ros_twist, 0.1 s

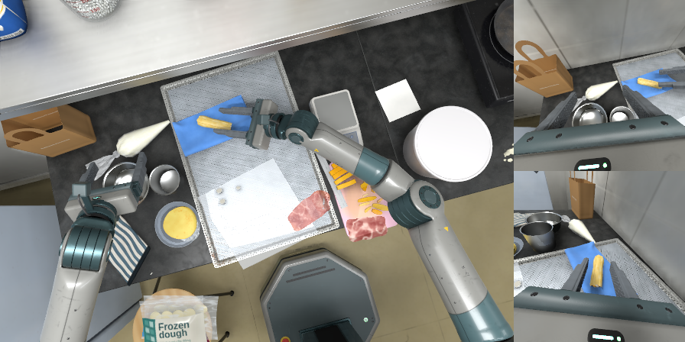R 851 201 78, 41 76 -50, 88 -47 0, 52. L 770 463 222, 70 -3 -72, -5 -100 0, 110. Camera 588 154 965, 10 -2 -99, -25 -97 -1

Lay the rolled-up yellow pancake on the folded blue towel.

right_twist: {linear: {x: -0.121, y: -0.112, z: 0.137}, angular: {x: 0.00, y: 0.01, z: -0.21}}
right_gripper: {position: 0.052}
left_twist: {linear: {x: 0.000, y: 0.000, z: 0.000}, angular: {x: 0.00, y: 0.00, z: 0.00}}
left_gripper: {position: 0.110}
